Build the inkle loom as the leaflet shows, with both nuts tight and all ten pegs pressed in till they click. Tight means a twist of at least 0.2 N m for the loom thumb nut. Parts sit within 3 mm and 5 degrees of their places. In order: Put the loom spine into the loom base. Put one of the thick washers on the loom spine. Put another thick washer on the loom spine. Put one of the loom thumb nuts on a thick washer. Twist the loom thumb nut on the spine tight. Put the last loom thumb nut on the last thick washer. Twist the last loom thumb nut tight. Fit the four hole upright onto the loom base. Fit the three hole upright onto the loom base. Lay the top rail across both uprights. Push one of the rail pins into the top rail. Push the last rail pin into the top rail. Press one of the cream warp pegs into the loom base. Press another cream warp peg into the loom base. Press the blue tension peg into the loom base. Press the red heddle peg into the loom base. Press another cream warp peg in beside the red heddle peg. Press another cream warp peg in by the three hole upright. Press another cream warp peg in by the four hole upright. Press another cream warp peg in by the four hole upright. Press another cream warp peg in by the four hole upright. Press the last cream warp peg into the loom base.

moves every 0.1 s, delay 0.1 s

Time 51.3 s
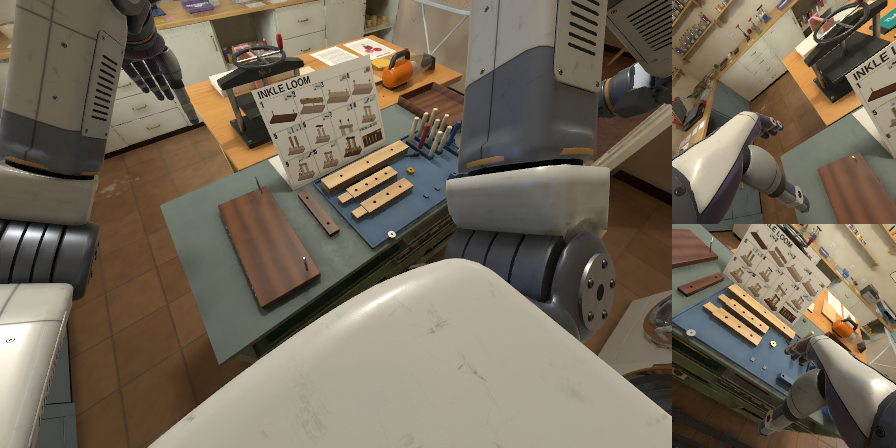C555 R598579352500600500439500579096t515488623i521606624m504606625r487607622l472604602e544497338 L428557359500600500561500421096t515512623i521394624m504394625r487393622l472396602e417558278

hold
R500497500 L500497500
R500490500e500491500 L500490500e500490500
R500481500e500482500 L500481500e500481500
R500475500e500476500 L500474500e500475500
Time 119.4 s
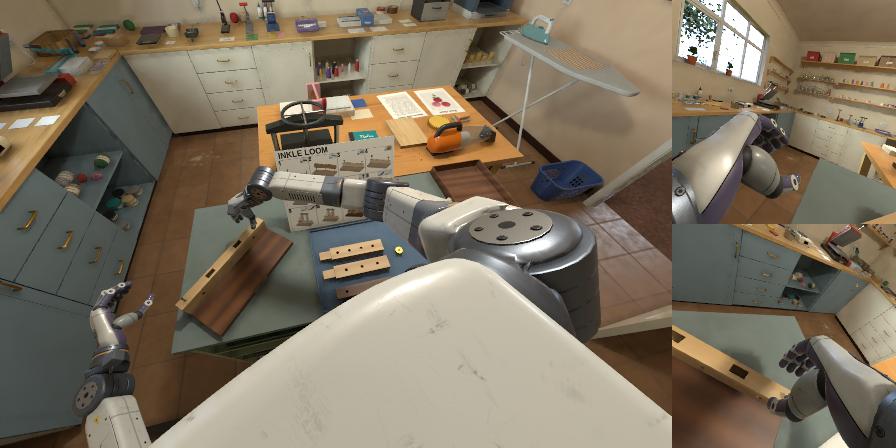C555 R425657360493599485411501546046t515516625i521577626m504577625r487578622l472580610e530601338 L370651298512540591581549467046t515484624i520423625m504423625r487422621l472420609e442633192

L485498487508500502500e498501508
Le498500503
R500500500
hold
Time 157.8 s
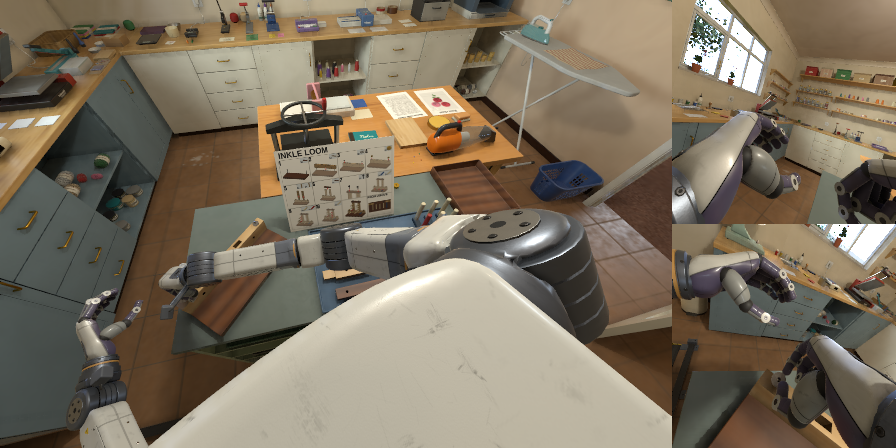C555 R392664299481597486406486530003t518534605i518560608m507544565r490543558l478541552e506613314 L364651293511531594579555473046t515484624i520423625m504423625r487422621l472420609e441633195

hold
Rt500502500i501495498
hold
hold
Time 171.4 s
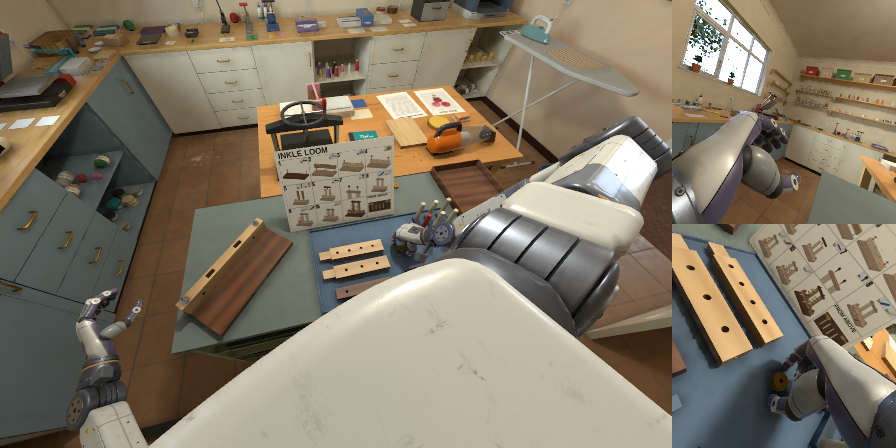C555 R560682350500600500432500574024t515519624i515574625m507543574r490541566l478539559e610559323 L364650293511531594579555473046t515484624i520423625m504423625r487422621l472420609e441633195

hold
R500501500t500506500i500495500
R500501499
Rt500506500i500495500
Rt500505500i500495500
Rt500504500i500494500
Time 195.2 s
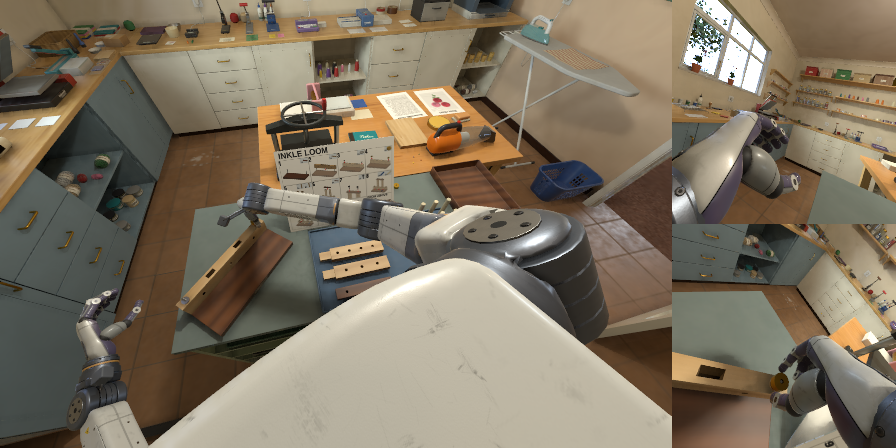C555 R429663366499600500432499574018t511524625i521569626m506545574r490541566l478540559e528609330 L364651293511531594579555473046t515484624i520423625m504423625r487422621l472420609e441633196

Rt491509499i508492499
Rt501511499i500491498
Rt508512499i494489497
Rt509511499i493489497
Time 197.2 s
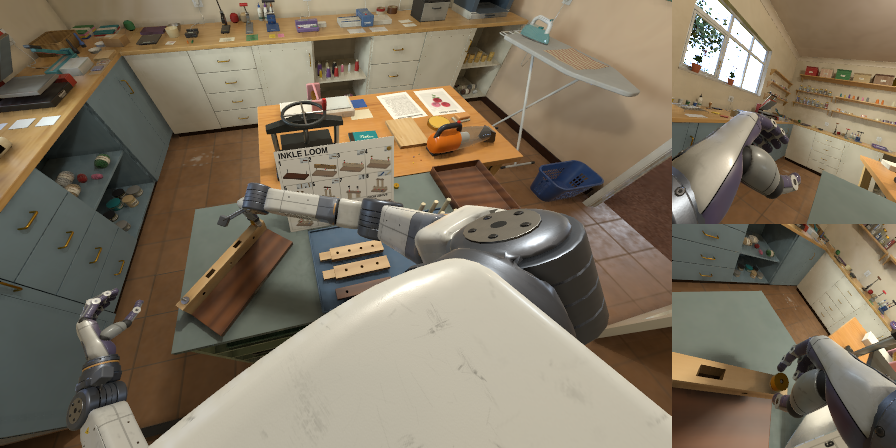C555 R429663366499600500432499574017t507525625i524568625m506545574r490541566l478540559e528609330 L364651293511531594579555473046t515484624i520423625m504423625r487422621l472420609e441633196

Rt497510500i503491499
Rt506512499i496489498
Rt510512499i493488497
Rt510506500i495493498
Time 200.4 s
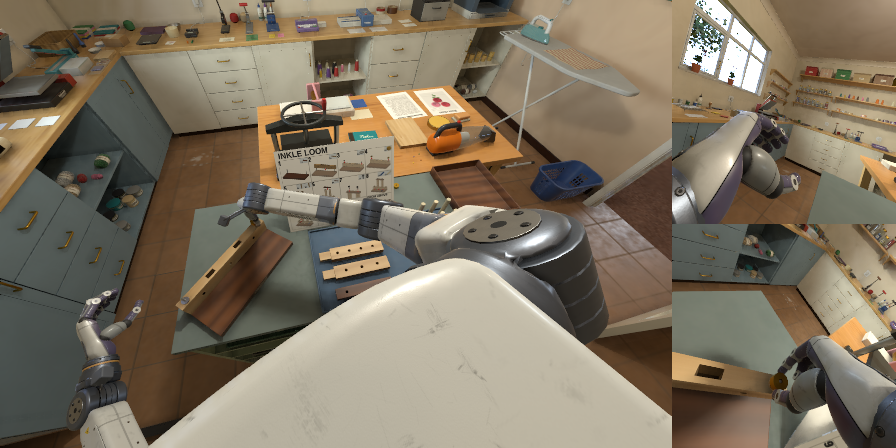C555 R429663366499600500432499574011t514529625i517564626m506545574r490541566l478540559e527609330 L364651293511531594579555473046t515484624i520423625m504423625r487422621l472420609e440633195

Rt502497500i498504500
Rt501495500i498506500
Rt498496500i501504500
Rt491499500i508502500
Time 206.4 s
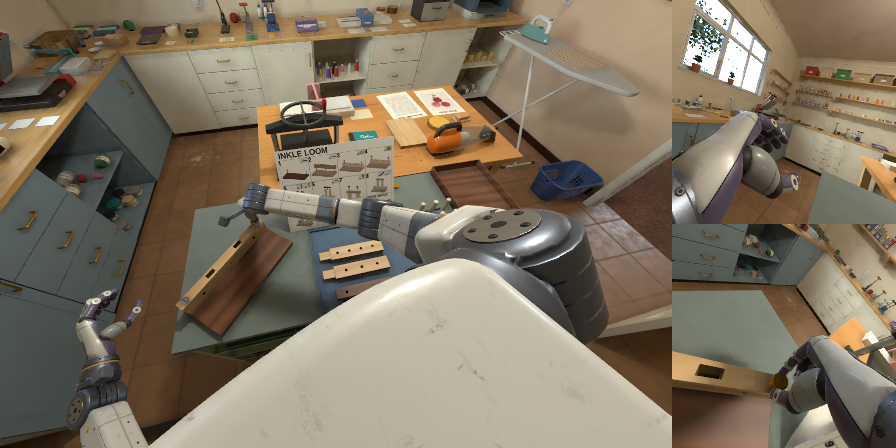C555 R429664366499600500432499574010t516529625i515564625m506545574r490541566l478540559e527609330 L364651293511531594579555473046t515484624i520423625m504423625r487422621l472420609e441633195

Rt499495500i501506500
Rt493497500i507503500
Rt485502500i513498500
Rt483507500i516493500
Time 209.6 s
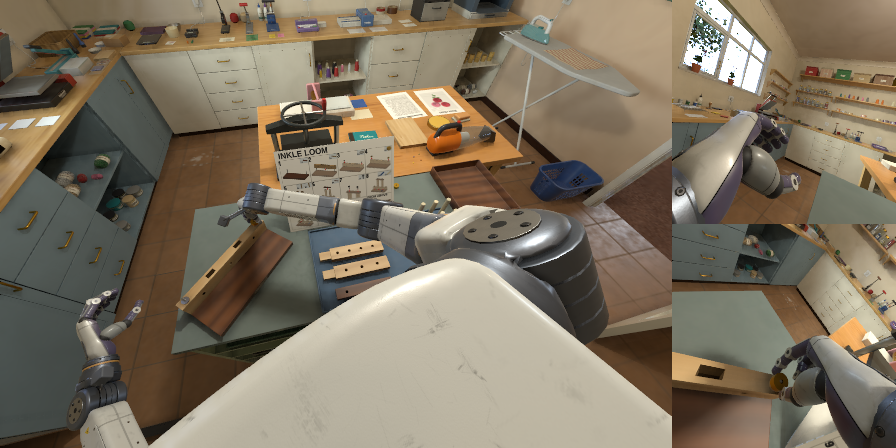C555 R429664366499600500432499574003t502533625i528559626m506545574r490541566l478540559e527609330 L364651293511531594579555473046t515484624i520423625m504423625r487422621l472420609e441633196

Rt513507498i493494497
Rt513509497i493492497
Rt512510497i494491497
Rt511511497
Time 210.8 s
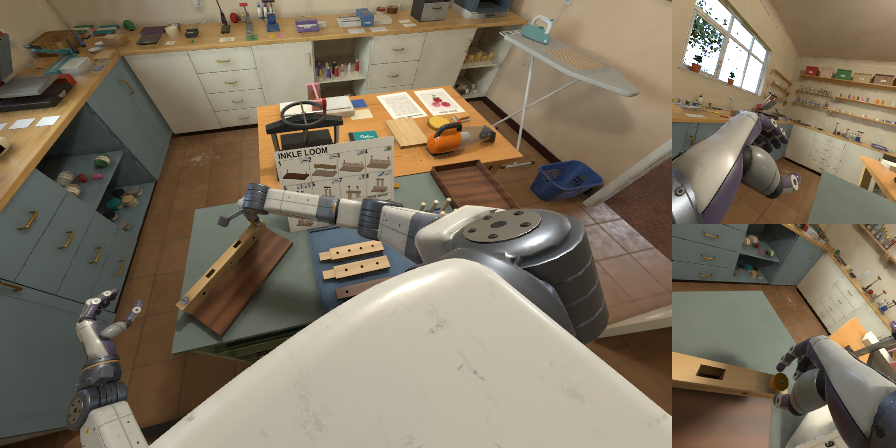C555 R429664366499600500432499574016t505525625i525567626m506545574r490541566l478540559e527609330 L364651293511531594579555473046t515484624i520423625m504423625r487422621l472420609e441633195

Rt500510500i502491499
Rt507512499i495489497
Rt510512499i493488497
Rt510506500i495493498
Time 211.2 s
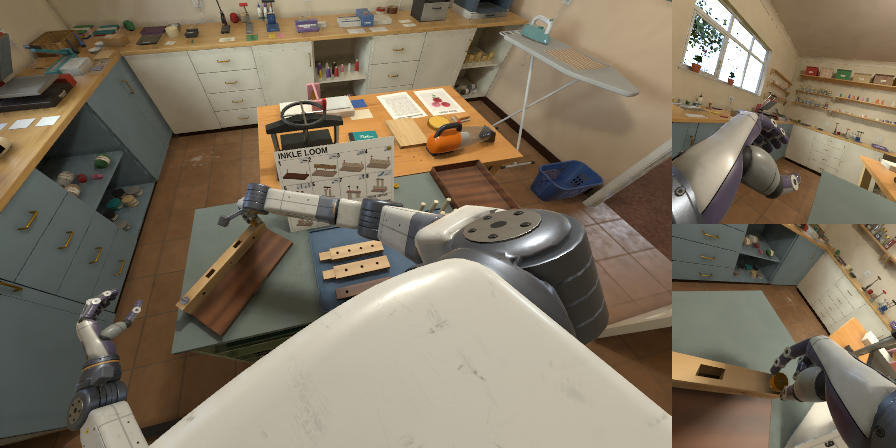C555 R429664366499600500432499574001t501535625i530558625m506545574r490541566l478540559e527609330 L364651293511531594579555473046t515484624i520423625m504423625r487422621l472420609e441633196

Rt510505500i495494498
Rt510505499i494494497
Rt511506498i493494497
Rt511507498i493494497
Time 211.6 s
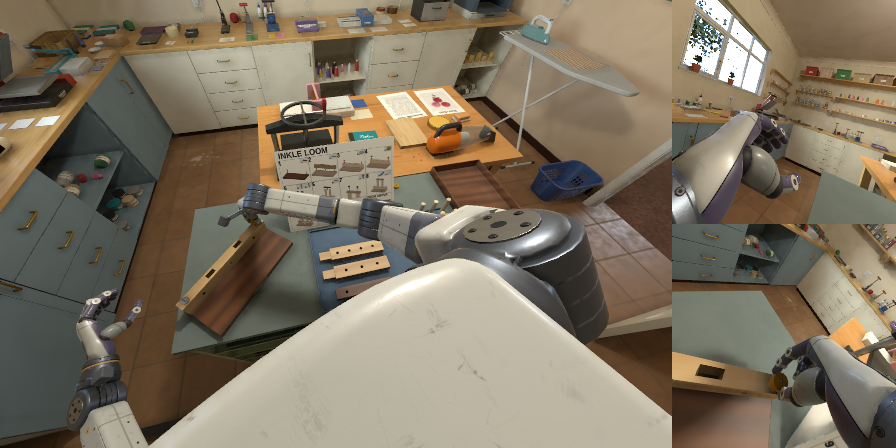C555 R429664366499600500432499574004t504533625i527560625m506545574r490541566l478540559e528609330 L364651293511531594579555473046t515484624i520423625m504423625r487422621l472420609e441633195

Rt512508497i493493497
Rt511509497i494492497
Rt510511497i495491497
Rt508511497
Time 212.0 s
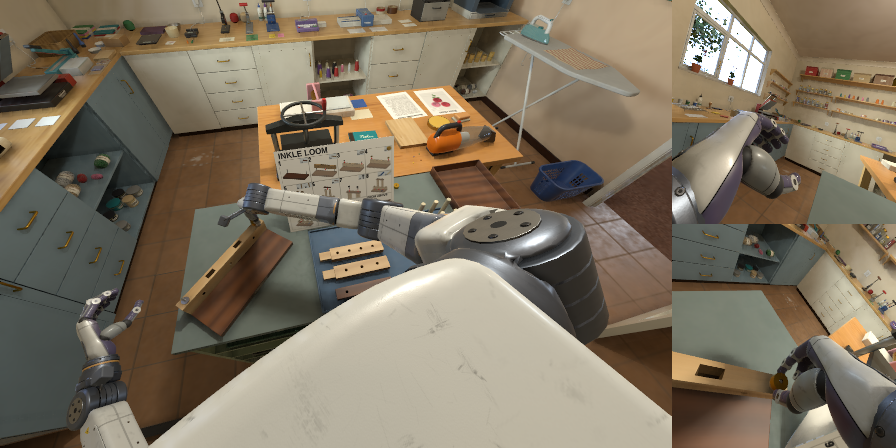C555 R429664366499600500432499574010t512529625i518563625m506545574r490541566l478540559e527609329 L364651293511531594579555473046t515484624i520423625m504423625r487422621l472420609e441633195

Rt504498499i498503500
Rt502495499i499506500
Rt500495500i500506500
R500500500t494497500i505504500
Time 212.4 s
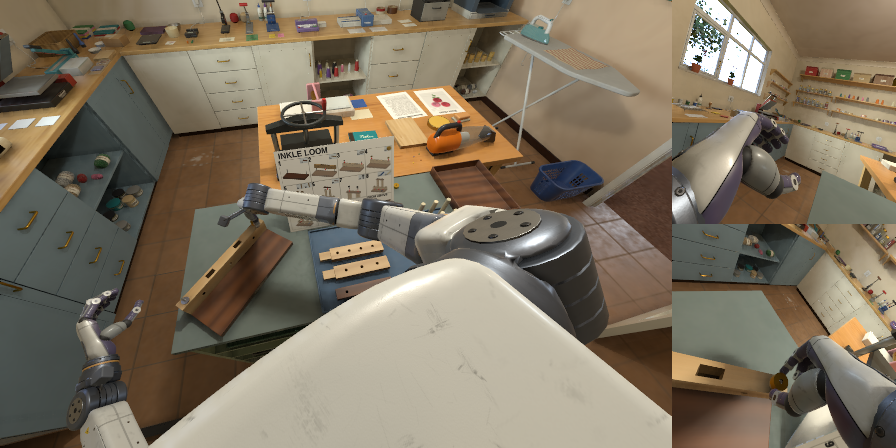C555 R429664366499600500432499574015t517526624i515567625m506545574r490541566l478540559e527609330 L364651293511531594579555473046t515484624i520423625m504423625r487422621l472420609e441633195

Rt487502500i512499500
Rt483507500i516494500
Rt487509500i513492500
Rt495509500i505491500
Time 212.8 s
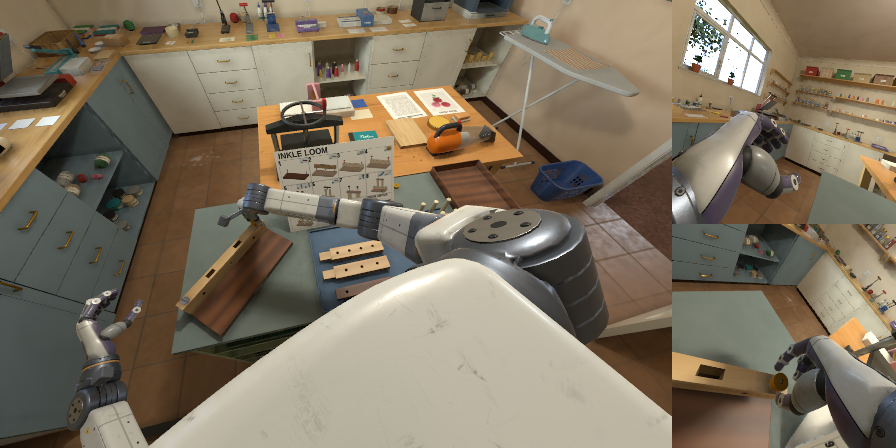C555 R429664366499600500432499574015t505526625i526567625m506545574r490541566l478540559e527609330 L364651293511531594579555473046t515484624i520423625m504423625r487422621l472420609e441633195

Rt505511500i497490499
Rt509512499i493488497
Rt510507500i494492498
hold
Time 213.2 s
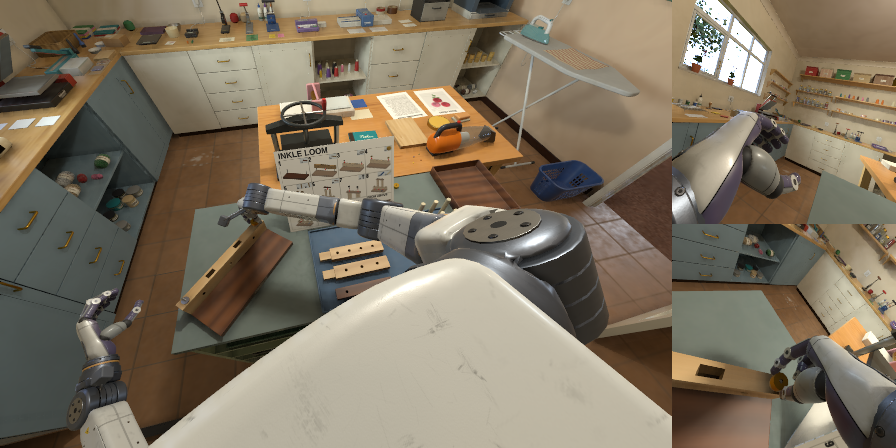C555 R429664366499600500433499574001t502535625i530558625m506545574r490541566l478540559e527609330 L364651293511531594579555473046t515484624i520423625m504423625r487422621l472420609e441633196

Rt510505499i495494497
Rt511505499i494494497
Rt512506498i493494497
Rt512507498i492494497
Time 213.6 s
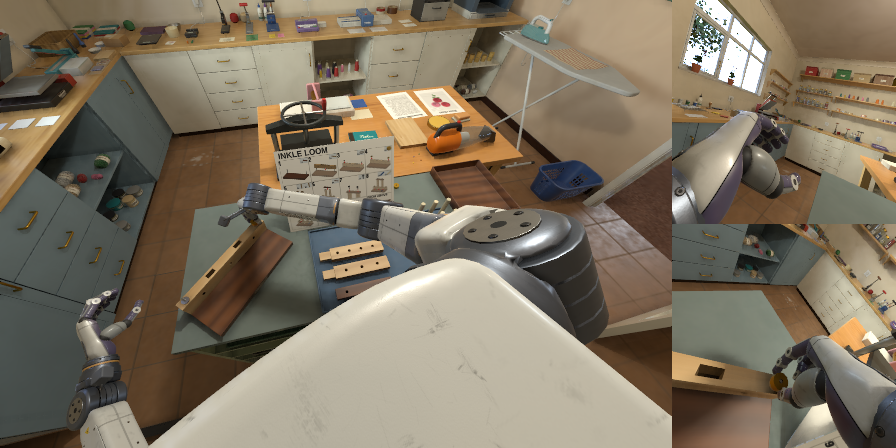C555 R429664366499600500432499574005t505532625i526560625m506545574r490541566l478540559e528609330 L364651293511531594579555473046t515484624i520423625m504423625r487422621l472420609e441633195

Rt512509497i493493497
Rt512510497i494491497
hold
Rt505499500i497502500
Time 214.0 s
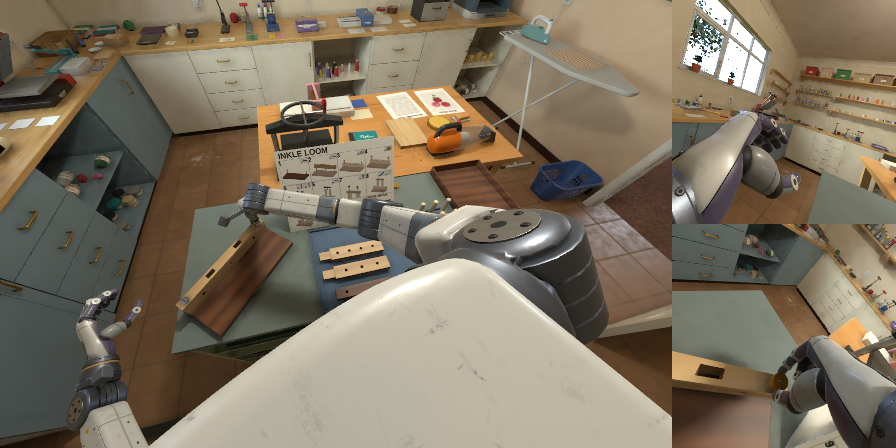C555 R429664366499600500432499574011t512528625i518564626m506545574r490541566l478540559e528609330 L364651293511531594579555473046t515484624i520423625m504423625r487422621l472420609e441633195

Rt503497500i498505500
Rt502496500i499506500
Rt497497500i502504500
Rt490500500i510501500
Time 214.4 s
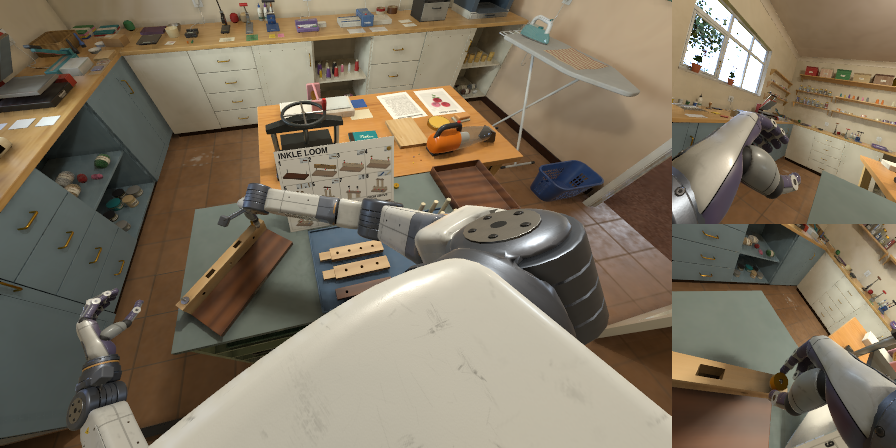C555 R429664366499600500432499574016t517525625i515568626m506545574r490541566l478540559e527609330 L364651293511531594579555473046t515484624i520423625m504423625r487422621l472420609e440633195

Rt484505500i515496500
Rt484508499i515492500
Rt491509499i508491499
Rt501510499i500490498
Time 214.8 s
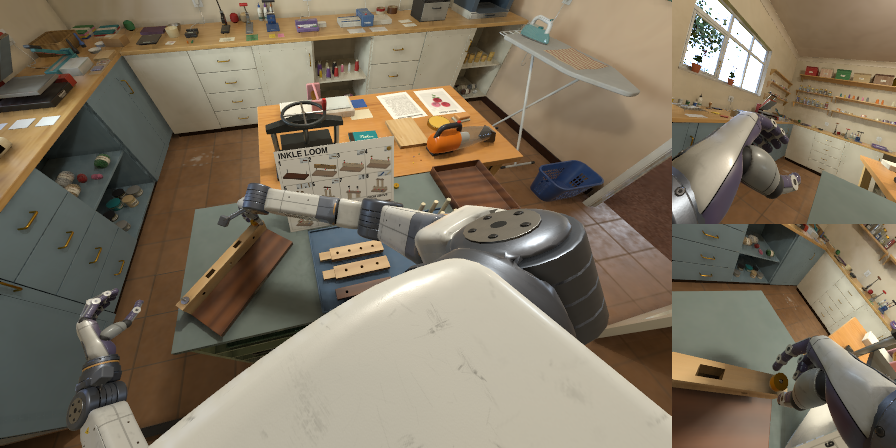C555 R429664366499600500432499574010t500529625i531564626m506545574r490541566l478540559e527609330 L364651293511531594579555473046t515484624i520423625m504423625r487422621l472420609e441633195

Rt508512499i494489497
Rt509511499i493489497
Rt510506500i495493498
Rt510505500i494493498
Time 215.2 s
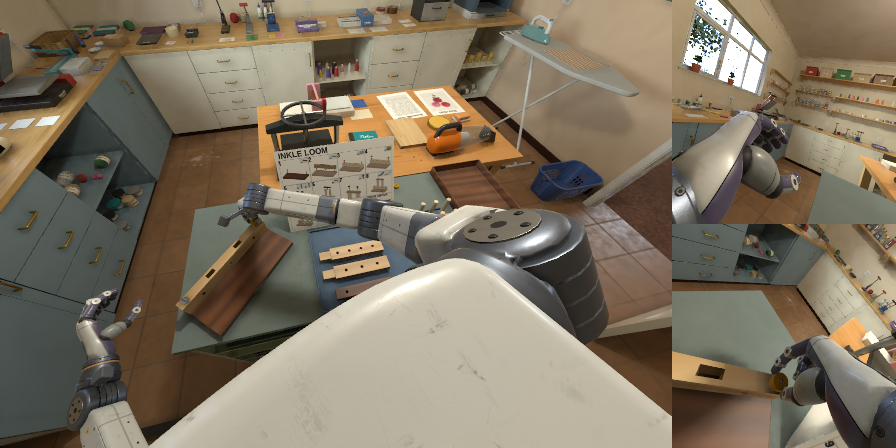C555 R429664366499600500432499574001t501535625i529559625m506545574r490541566l478540559e527609330 L364651293511531594579555473046t515484624i520423625m504423625r487422621l472420609e441633196

Rt511505499i494494497
Rt512506498i493494497
Rt513507498i493493497
Rt513508497i493492497
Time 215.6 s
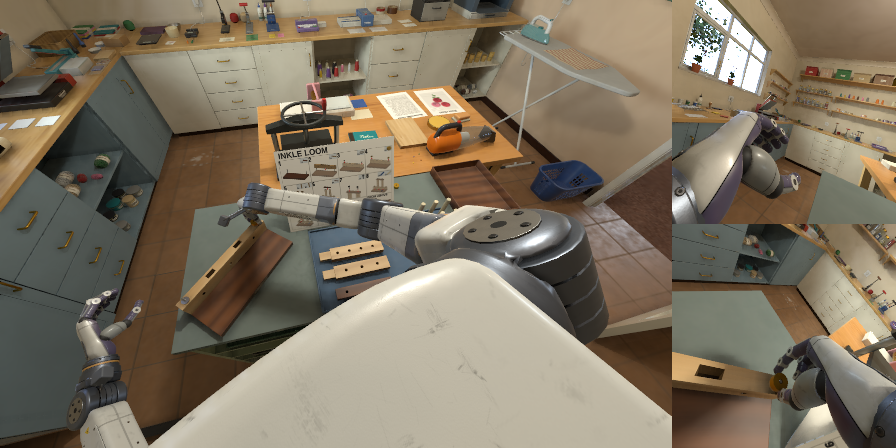C555 R429664366499600500432499574007t505531625i524562625m506545574r490541566l478540559e528609330 L364651293511531594579555473046t515484624i520423625m504423625r487422621l472420609e441633195

Rt512510497i494491497
Rt510511497i496490497
hold
Rt502497500i498504500
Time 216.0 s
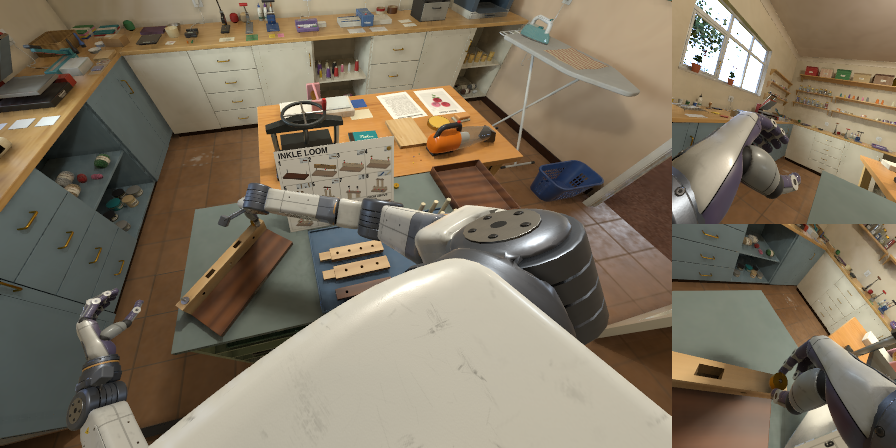C555 R429664366499600500432499574011t515529625i516564625m506545574r490541566l478540559e527609330 L364651293511531594579555473046t515484624i520423625m504423625r487422621l472420609e440633195

R499500499t502495500i499506500
Rt499495500i500506500
Rt493498500i507503500
Rt485502500i513498500
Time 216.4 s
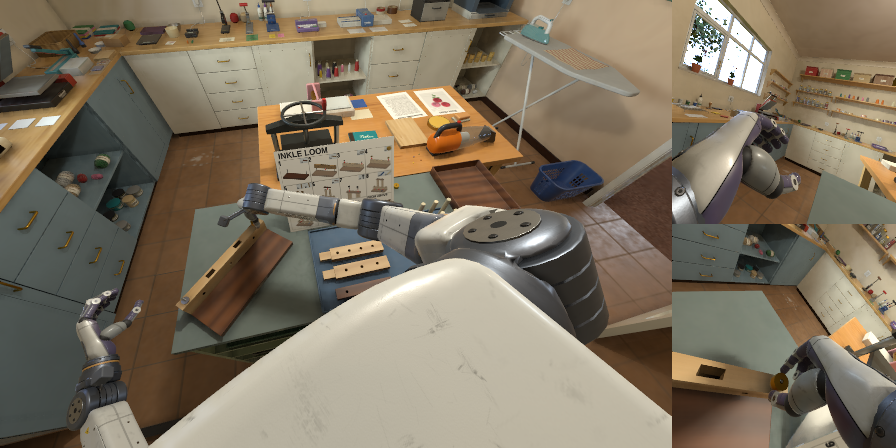C555 R429664366499600500432499574018t516524625i515569625m506545574r490541566l478540559e528609330 L364651293511531594579555473046t515484624i520423625m504423625r487422621l472420609e441633196

Rt483507500i516493500
Rt488509500i511492500
Rt498510499i503491499
Rt506512499i496489498
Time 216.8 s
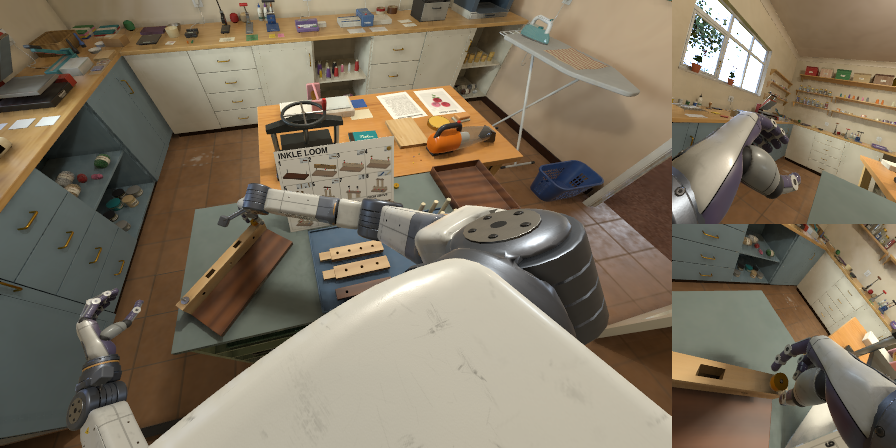C555 R429664366499600500432499574009t498530625i532563625m506545574r490541566l478540559e527609329 L364651293511531594579555473046t515484624i520423625m504423625r487422621l472420609e440633195

Rt509512499i493488497
Rt510506500i495493498
Ri495494498
Rt510505499i495494498
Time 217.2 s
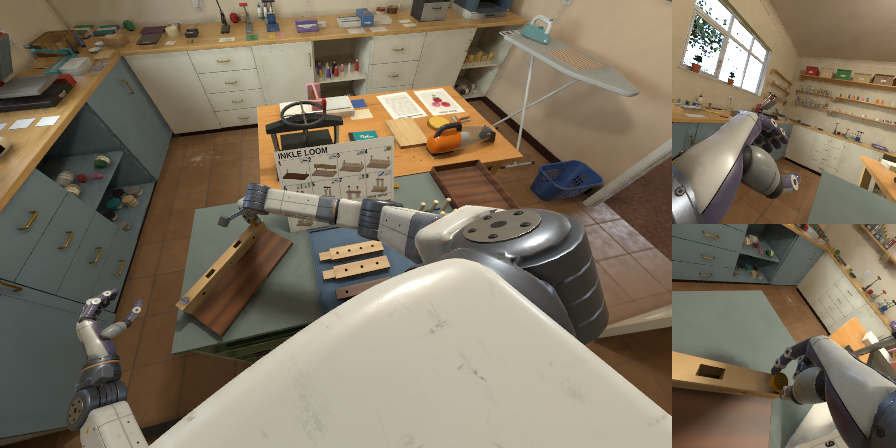C555 R429664366499600500432499574001t502535625i529558625m506545574r490541566l478540559e527609330 L364651293511531594579555473046t515484624i520423625m504423625r487422621l472420609e440633195

Rt511505498i494494497
Rt512506498i493494497
Rt513507498i493494497
Rt512509497i493493497
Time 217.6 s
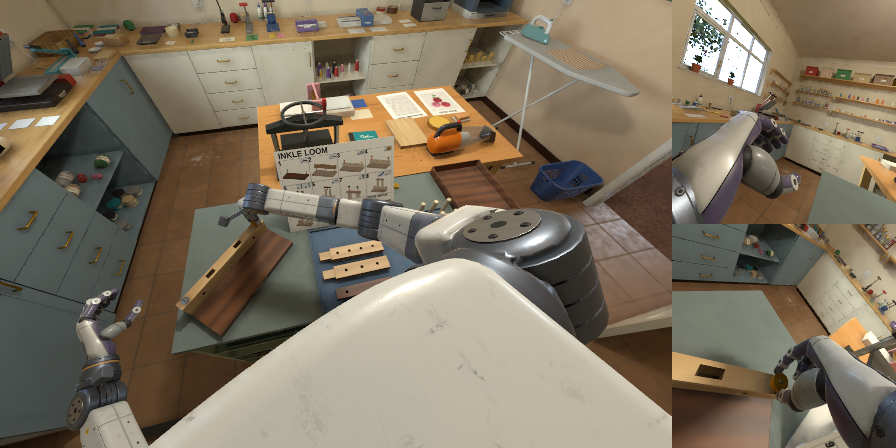C555 R429664366499600500432499574007t507531625i523561625m506545574r490541566l478540559e528609329 L364651293511531594579555473046t515484624i520423625m504423625r487422621l472420609e441633195

Rt511511497i495492497
hold
Rt504499500i497503501
Rt503496500i498506501
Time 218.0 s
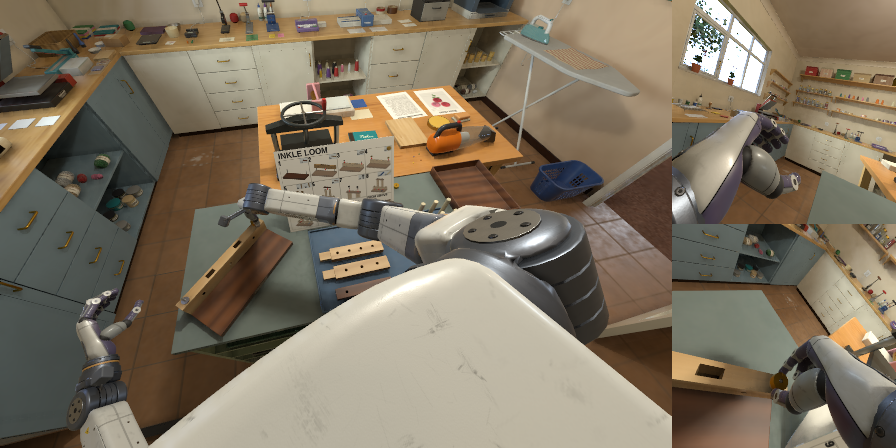C555 R429664366499600500432499574011t515528625i516564625m506545574r490541566l478540559e527610329 L364651293511531594579555473046t515484624i520423625m504423625r487422621l472420609e440633195

Rt502495500
Rt496497500i504504500
Rt488500500i511500500
Rt483505500i516495500
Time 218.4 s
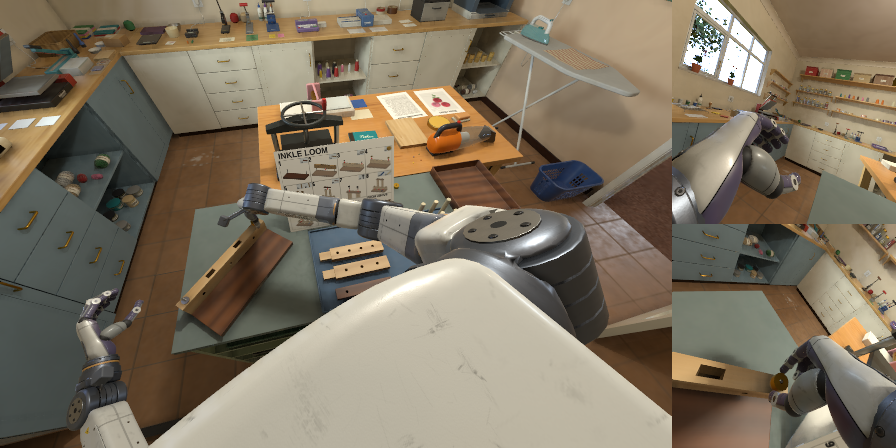C555 R429664366499600500432499574018t516524625i515569626m506545574r490541566l478540559e527610330 L364651293511531594579555473046t515484624i520423625m504423625r487422621l472420609e441633196

Rt484508499i514492499
Rt493509500i506491499
Rt503511499i498490498
Rt509512499i493488497
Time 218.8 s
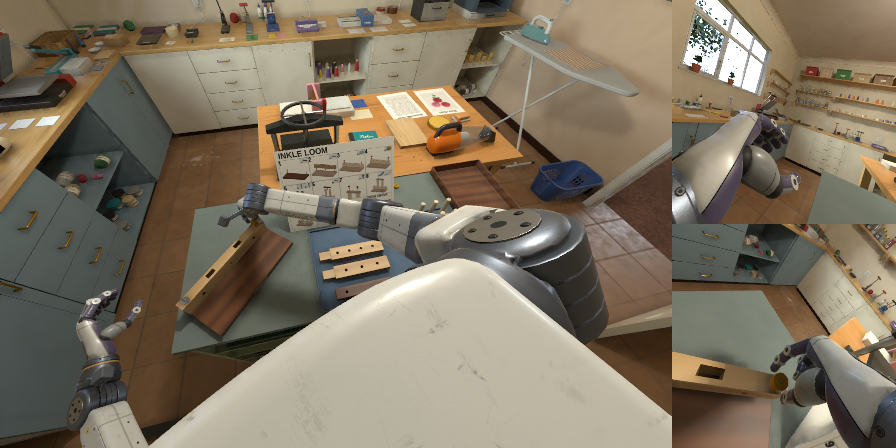C555 R429664366499600500432499574006t498531625i532561625m506545574r490541566l478540559e527609330 L364651293511531594579555473046t515484624i520423625m504423625r487422621l472420609e441633196

Rt511508500i494491498
Ri495493498
Rt510506500i495494498
Rt510506499i494494497
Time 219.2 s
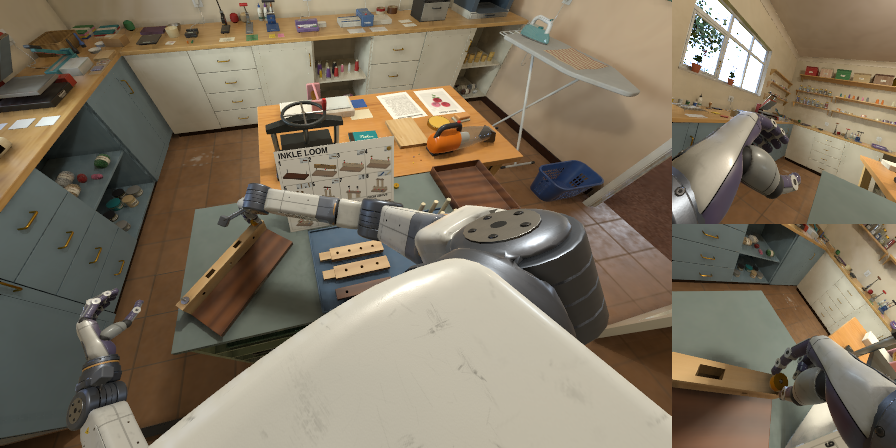C555 R429664366499600500432499574002t502534625i528558625m506545574r490541566l478540559e527609330 L364651293511531594579555473046t515484624i520423625m504423625r487422621l472420609e441633195

Rt512506498i494494497
Rt512507497i493493496
Rt513509497i494493497
Rt512510497i494492497
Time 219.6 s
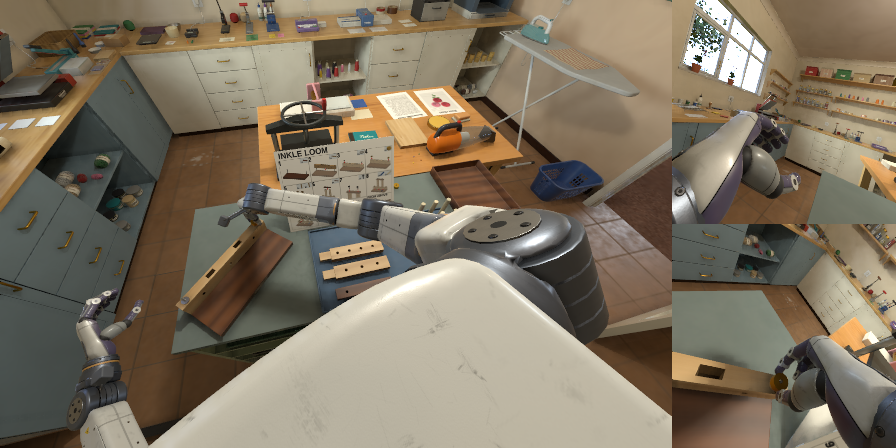C555 R429664366499600500432499574009t507530625i522562625m506545574r490541566l478540559e528609329 L364651293511531594579555473046t515484624i520423625m504423625r487422621l472420609e441633195

Rt511512497
Rt506500500i496502500
Rt504497499i498504500
Rt502496499i498506500
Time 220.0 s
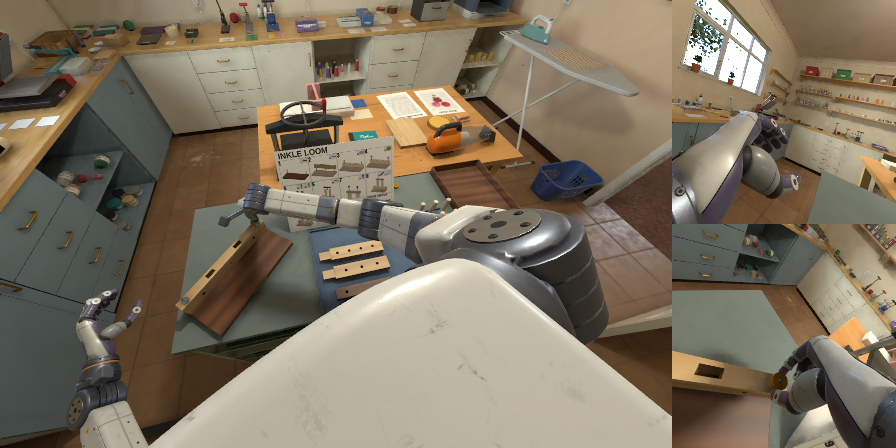C555 R429664366499600500432499574013t515527625i516565625m506545574r490541566l478540559e527609329 L364651293511531594579555473046t515484624i520423625m504423625r487422621l472420609e440633195

Rt499497500i501504500
Rt491499500i508501500
Rt485503500i515496500
Rt484508500i516493500
